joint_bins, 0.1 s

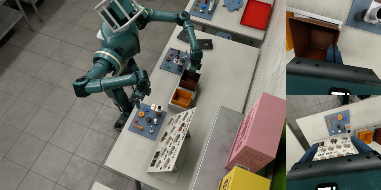R joints -6 118 25 117 -57 92 -145, 339 -341 384, 0 0 -100, 0 100 0, 110. L joints 83 27 -93 82 -96 83 -124, 517 117 135, 0 0 -100, 0 100 0, 3. Torso joints 443. Base. Camera 664 -1018 1679, -22 46 -86, 91 41 -2

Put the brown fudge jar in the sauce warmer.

128 128 128 128 128 128 128 255 128 128 128 129 128 128 128 1 128 128 128 128
